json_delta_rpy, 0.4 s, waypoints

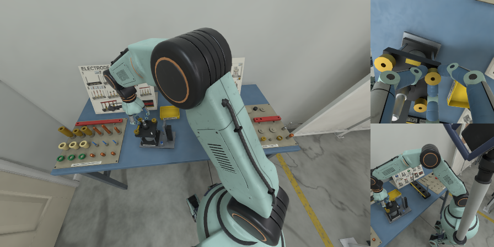R 491 236 1009, 0 0 -100, 79 -61 0, 19, tips 0 -17 146, 16 9 147, -15 10 146. Base. Head -24 54. Camera 39 181 1520, 53 -24 -81, -41 -91 0

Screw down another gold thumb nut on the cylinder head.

{"arm": {"position": {"x": 0.3, "y": -0.6, "z": 0.2}, "rotation": {"roll": 0.1, "pitch": -0.4, "yaw": -38.2}, "grip": 0.03, "thumb": {"thumb_x": 0.0, "thumb_y": 17.0, "thumb_z": -7.9}, "index": {"index_x": -22.0, "index_y": -11.0, "index_z": -13.0}, "middle": {"middle_x": 17.1, "middle_y": -12.1, "middle_z": -11.0}}, "base": {"forward": -0.1, "left": -0.3, "turn_left": 0.0}}
